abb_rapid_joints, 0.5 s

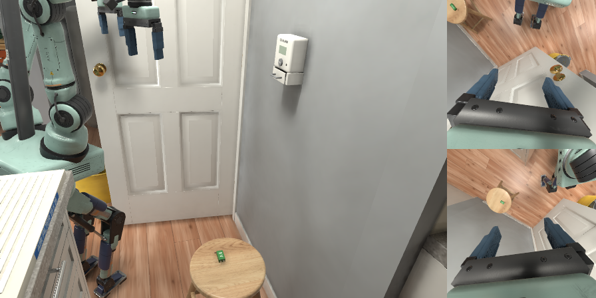R joints 59 -28 -5 82 -2 104 -65, 35 -440 1208, 3 -1 -100, 2 100 -1, 91. L joints -62 28 -23 48 -11 113 36, 296 -21 1210, 0 0 -100, 0 100 0, 94. Torso joints 280. Camera -623 -1067 1368, 78 42 -47, 49 -87 3
T_ROB_R: MoveAbsJ [58.8,-28.3,-5.1,81.7,-2.4,103.7,-65.2], vmax, fine, tool0;
T_ROB_R: g_MoveTo 91.0;
T_ROB_L: MoveAbsJ [-61.9,27.5,-22.9,47.9,-11.2,112.7,35.5], vmax, fine, tool0;
T_ROB_L: g_MoveTo 94.0;
Set_torso [279.7];

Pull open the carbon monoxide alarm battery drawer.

T_ROB_R: MoveAbsJ [58.9,-19.2,-2.9,78.1,7.1,85.0,-48.9], vmax, fine, tool0;
T_ROB_R: g_MoveTo 81.0;
